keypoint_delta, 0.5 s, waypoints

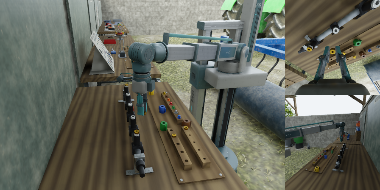R -5 387 705, 0 100 0, 39 0 92, 17. Camera 568, 0 41 91, 100 1 0

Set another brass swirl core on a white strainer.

R455517533499499506501499494
